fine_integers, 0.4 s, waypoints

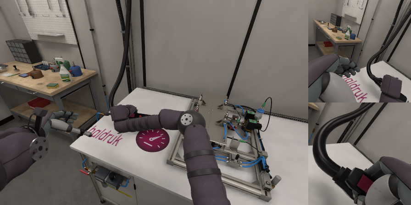R 802 -151 140, 25 -14 -96, 82 -50 29, 0, tips 15 44 136, 19 51 140, 4 41 138, -12 43 135, -27 59 121. L 528 72 394, 32 -73 -60, -93 -37 -3, 114, tips 15 24 137, 21 -109 141, 4 -109 141, -13 -110 136, -28 -111 118. Camera 58 -33 756, 78 -31 -55, -37 -93 0
80233,-15125,14002,25133,14104,2204,0,1497,4350,13626,1925,5074,13994,405,4117,13775,-1208,4344,13548,-2698,5888,12063,52825,7189,39409,20212,-13859,10340,11420,1504,2438,13741,2106,-10926,14062,399,-10931,14050,-1255,-10999,13595,-2804,-11108,11814

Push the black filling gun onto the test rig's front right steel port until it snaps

79573,-17759,25965,25330,14575,3333,0,1889,6894,12348,1862,3079,13033,452,3684,13548,-1200,4014,13331,-2792,5683,11975,52806,7188,39377,20205,-13866,10352,11420,1504,2438,13741,2106,-10926,14062,399,-10930,14051,-1255,-10998,13595,-2804,-11108,11815
